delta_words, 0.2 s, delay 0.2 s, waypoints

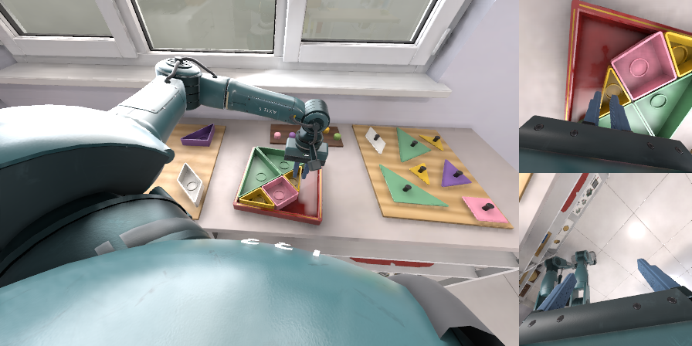R 461 216 -126, 0 100 0, 77 0 -64, 110. L 127 458 381, 0 100 0, -98 0 21, 17. Base. Head 40 50. Camera 525, 0 77 64, 100 0 0

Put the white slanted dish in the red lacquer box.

R right 0 L left 50 up 20 near 10 tipaway 0 close 1 B500500500 E497499
